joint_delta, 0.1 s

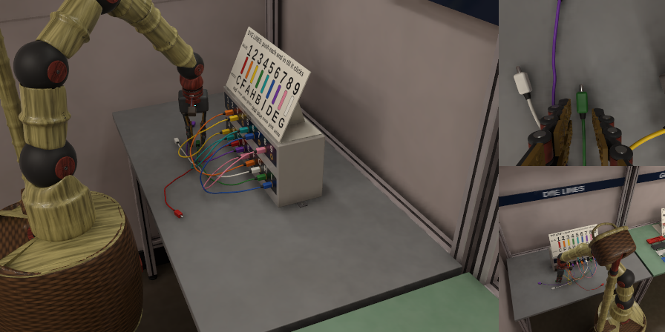R joints -34 10 36 93 11 34 -47, 489 344 887, 4 16 -99, 95 -31 -1, 24. Torso joints 169. Base. Camera 83 -1185 1737, 31 80 -52, 93 -38 -3

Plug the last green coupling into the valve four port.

R499506504498500490498500 B500500500
